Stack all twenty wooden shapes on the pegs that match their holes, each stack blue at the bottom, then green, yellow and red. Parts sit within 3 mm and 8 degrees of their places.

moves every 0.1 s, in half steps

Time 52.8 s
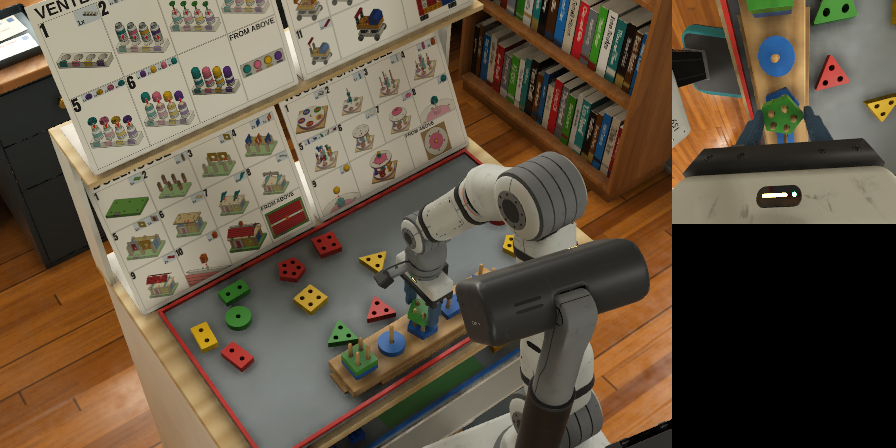C548 R525849506500600500443500582056e555717455

R500538500
R500528500
R500518500
R500508500
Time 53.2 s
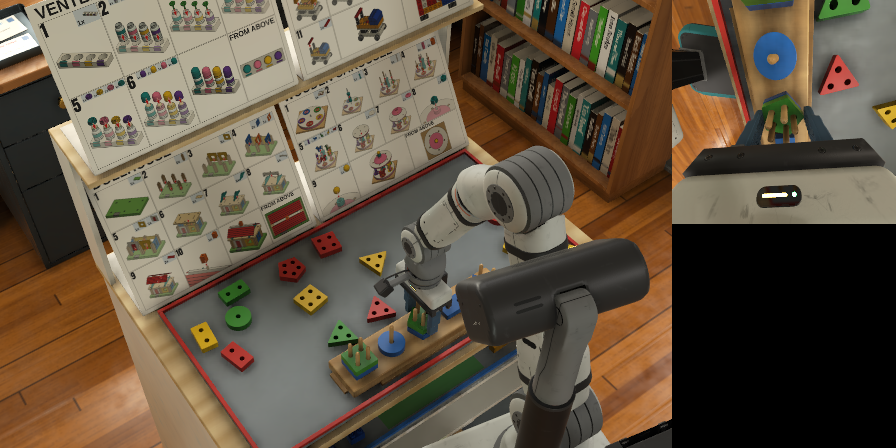C548 R525854506500600500443500582056e552719460

hold
hold
R500498500500500500515
R500496500500500500510
hold
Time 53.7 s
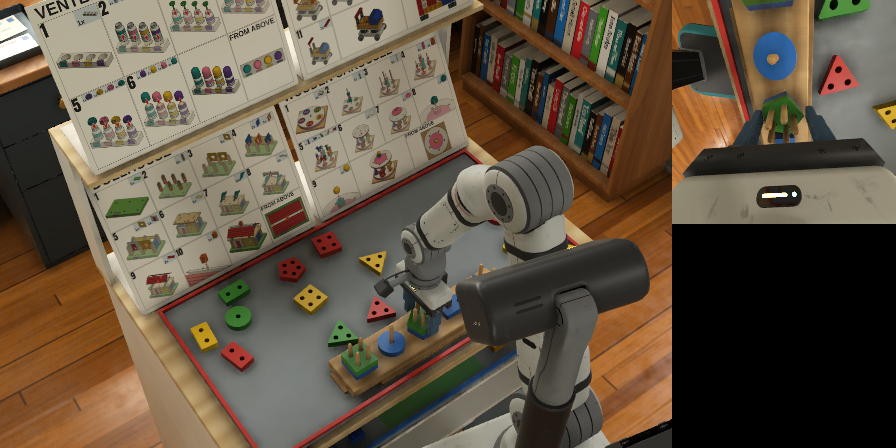C548 R524854506500600500443500582065e552719460

R500496498
R500494498
R500488500
R500470502
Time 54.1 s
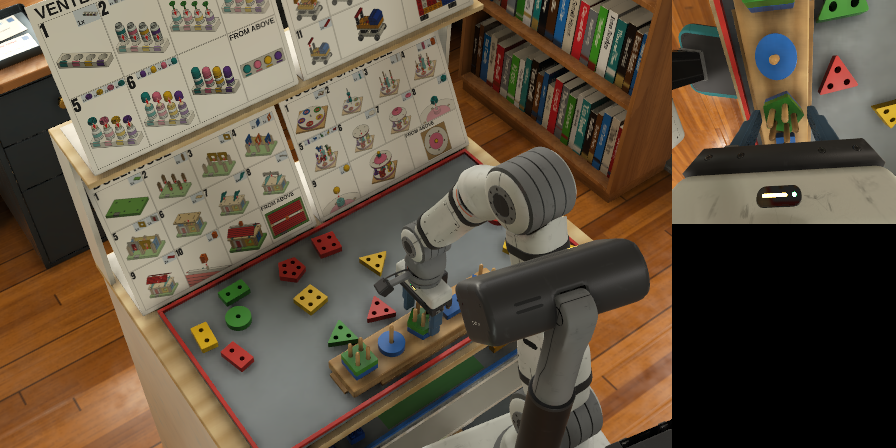C548 R524853506500600500443500582066e553719458

R498450500
R490440500500498500500
R472442503500496500500
R438462509500492500500
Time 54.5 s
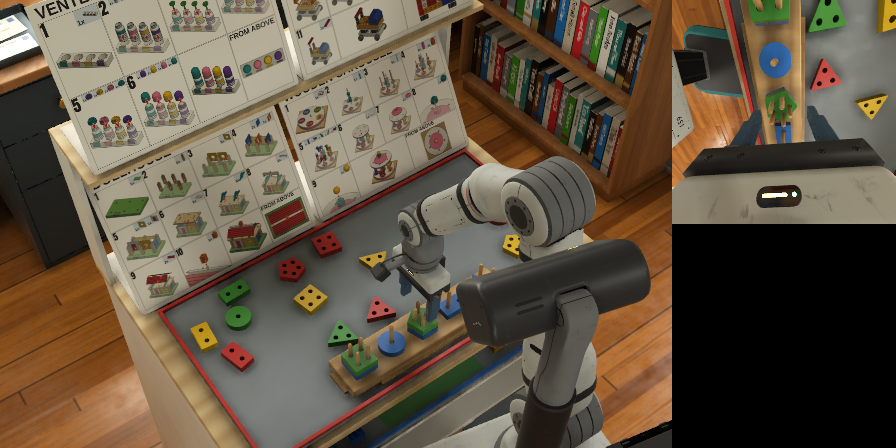C548 R522841506500600500442500582066e557716451

R406484514498486500500
R384498516498480500500
R378500514500478500500
R378500512500478500500
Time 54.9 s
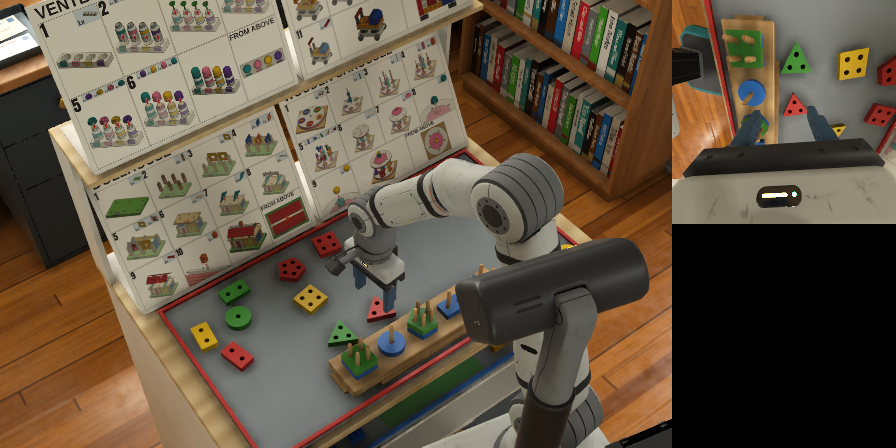C548 R499839509501600500432500573066e546720456

R378500512500478502500
R376502516500478502500
R376502516500478502500
R374502516500476502500
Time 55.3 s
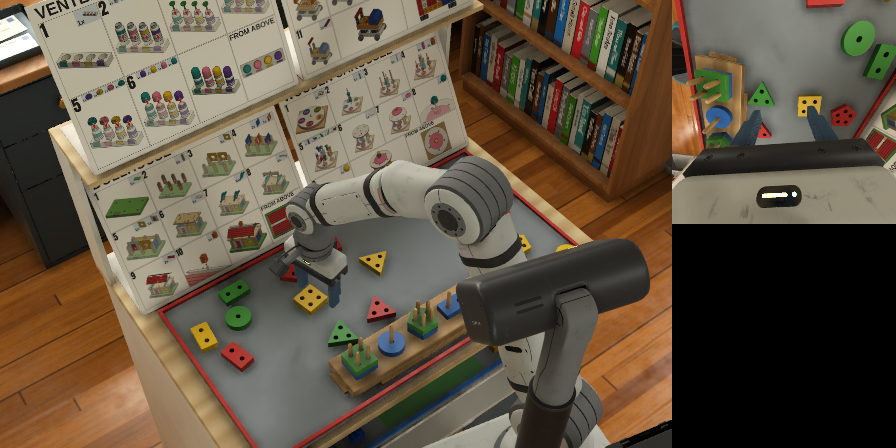C548 R473839511501600500421500561066e531727463

R376504516500476502500
R378514514500478502500
R382526514500480502500
R398544512500484500500
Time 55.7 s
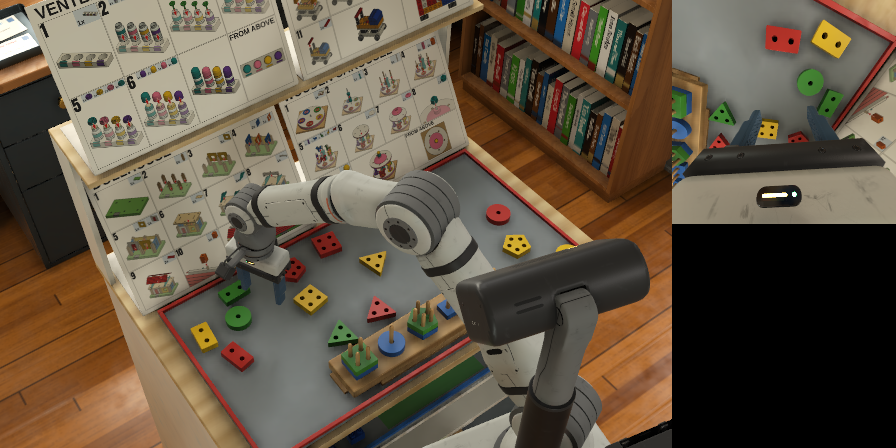C548 R447842514500600500412500547066e514739468

R420558511500490500500
R454556507
R482542504
R496520502
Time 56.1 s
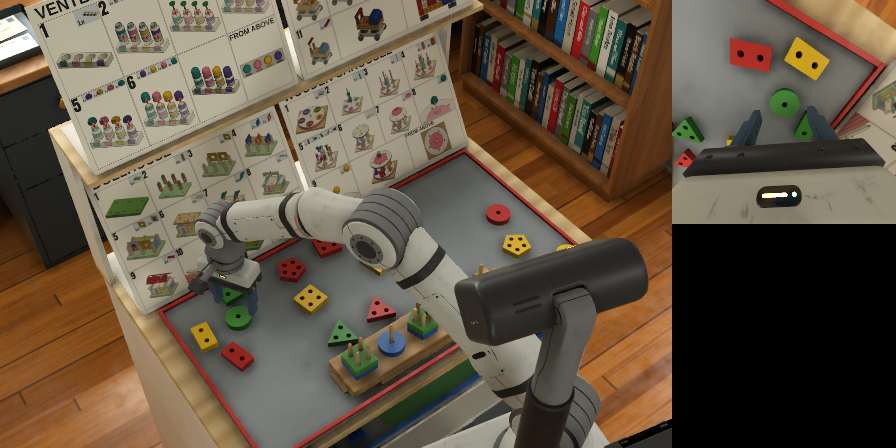C548 R435853515501600500410501543066e504750472

hold
hold
hold
R502526500
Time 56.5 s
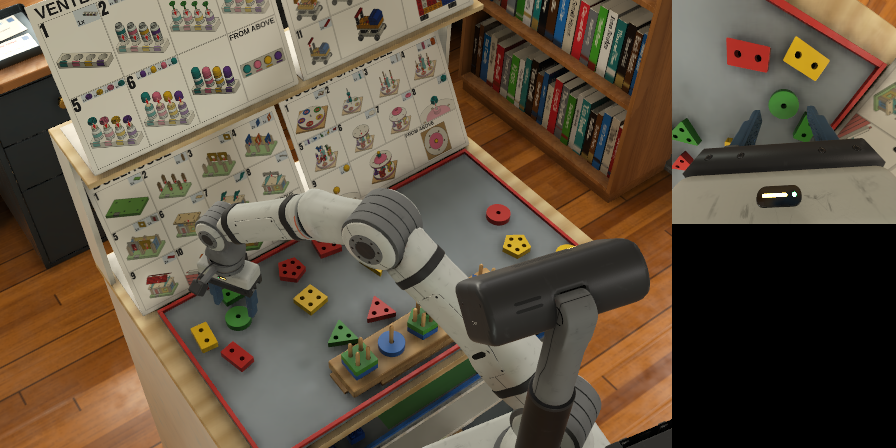C548 R435854516500600500410500543066e504751472

R502550500
R500550500
R500530500500500502482
R502516498
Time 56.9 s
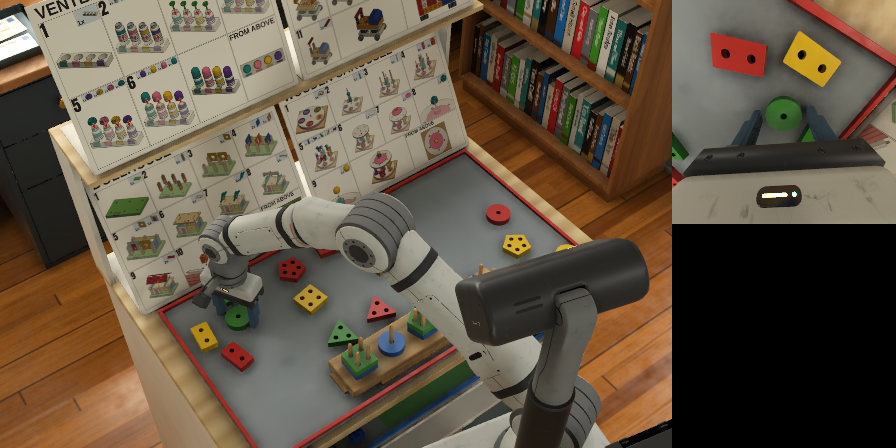C548 R435863516500600500410500543060e502754473

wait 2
R500500500
hold
R500498500500500500496
R500496500
R500486500
